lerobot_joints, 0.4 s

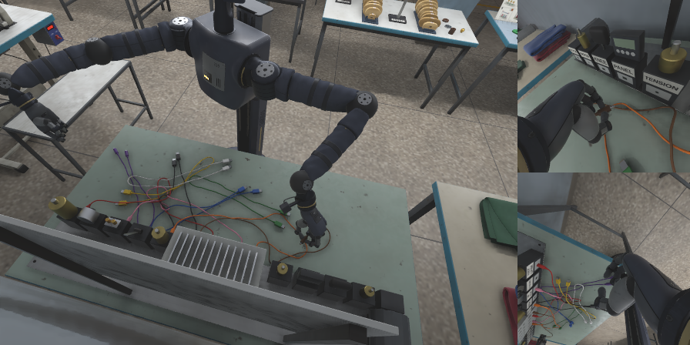R joints 86 29 -81 28 -66 99 -103, 656 -243 154, -24 91 -34, 9 -33 -94, 10, tips 18 29 107, 18 65 108, 6 43 74, -10 41 66, -22 40 59. L joints 74 109 -98 114 42 -62 118, 337 642 49, 26 -1 -96, -3 -100 0, 1, tips 18 -35 106, 19 -56 107, 7 -45 63, -10 -43 56, -22 -42 50. Torso joints 654. Base. Camera 683 678 862, -46 -34 -82, -65 76 5
{"right_j1.pos": 86.3, "right_j2.pos": 28.7, "right_j3.pos": -81.0, "right_j4.pos": 28.3, "right_j5.pos": -65.6, "right_j6.pos": 98.6, "right_j7.pos": -102.7, "right_grip.pos": 11, "right_thumb_x.pos": 17.7, "right_thumb_y.pos": 28.6, "right_thumb_z.pos": 106.6, "right_index_x.pos": 17.9, "right_index_y.pos": 65.0, "right_index_z.pos": 107.9, "right_middle_x.pos": 6.0, "right_middle_y.pos": 43.2, "right_middle_z.pos": 74.2, "right_ring_x.pos": -10.1, "right_ring_y.pos": 40.5, "right_ring_z.pos": 65.8, "right_little_x.pos": -21.7, "right_little_y.pos": 39.6, "right_little_z.pos": 59.4, "left_j1.pos": 73.8, "left_j2.pos": 109.3, "left_j3.pos": -97.7, "left_j4.pos": 113.6, "left_j5.pos": 41.6, "left_j6.pos": -62.1, "left_j7.pos": 118.0, "left_grip.pos": 1, "left_thumb_x.pos": 18.4, "left_thumb_y.pos": -34.6, "left_thumb_z.pos": 105.8, "left_index_x.pos": 18.6, "left_index_y.pos": -56.4, "left_index_z.pos": 107.4, "left_middle_x.pos": 6.6, "left_middle_y.pos": -45.2, "left_middle_z.pos": 62.6, "left_ring_x.pos": -10.1, "left_ring_y.pos": -42.9, "left_ring_z.pos": 56.0, "left_little_x.pos": -22.1, "left_little_y.pos": -41.9, "left_little_z.pos": 50.4, "t1.pos": 654.1, "forward.pos": 0.0, "left.pos": 0.0, "turn_left.pos": 0.0}

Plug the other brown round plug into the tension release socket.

{"right_j1.pos": 86.3, "right_j2.pos": 28.6, "right_j3.pos": -81.0, "right_j4.pos": 28.1, "right_j5.pos": -65.6, "right_j6.pos": 98.7, "right_j7.pos": -102.8, "right_grip.pos": 11, "right_thumb_x.pos": 17.4, "right_thumb_y.pos": 28.3, "right_thumb_z.pos": 106.1, "right_index_x.pos": 17.9, "right_index_y.pos": 65.6, "right_index_z.pos": 107.9, "right_middle_x.pos": 5.9, "right_middle_y.pos": 43.5, "right_middle_z.pos": 73.9, "right_ring_x.pos": -10.0, "right_ring_y.pos": 40.5, "right_ring_z.pos": 65.9, "right_little_x.pos": -21.6, "right_little_y.pos": 39.6, "right_little_z.pos": 59.5, "left_j1.pos": 74.5, "left_j2.pos": 96.3, "left_j3.pos": -96.6, "left_j4.pos": 109.3, "left_j5.pos": 44.3, "left_j6.pos": -79.6, "left_j7.pos": 135.5, "left_grip.pos": 0, "left_thumb_x.pos": 18.4, "left_thumb_y.pos": -41.6, "left_thumb_z.pos": 102.8, "left_index_x.pos": 19.9, "left_index_y.pos": -48.5, "left_index_z.pos": 102.8, "left_middle_x.pos": 6.6, "left_middle_y.pos": -45.2, "left_middle_z.pos": 62.7, "left_ring_x.pos": -10.1, "left_ring_y.pos": -43.0, "left_ring_z.pos": 56.1, "left_little_x.pos": -21.8, "left_little_y.pos": -41.9, "left_little_z.pos": 50.3, "t1.pos": 654.1, "forward.pos": 0.2, "left.pos": 0.0, "turn_left.pos": 0.0}
